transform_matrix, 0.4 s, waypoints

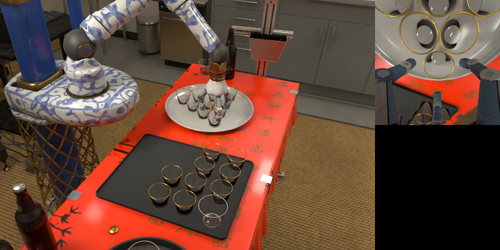R 489 246 88, 0 0 -100, 100 -1 0, 97, tips 0 -56 146, 49 28 146, -49 28 146. Base. Camera 822 -900 865, -30 75 -58, 93 38 1
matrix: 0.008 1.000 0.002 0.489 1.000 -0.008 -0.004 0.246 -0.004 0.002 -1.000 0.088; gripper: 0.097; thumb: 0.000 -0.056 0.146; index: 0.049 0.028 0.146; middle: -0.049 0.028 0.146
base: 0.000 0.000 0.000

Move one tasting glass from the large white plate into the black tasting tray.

matrix: 0.008 1.000 0.002 0.491 1.000 -0.008 -0.004 0.246 -0.004 0.002 -1.000 0.063; gripper: 0.061; thumb: 0.000 -0.039 0.146; index: 0.032 0.018 0.146; middle: -0.032 0.018 0.146
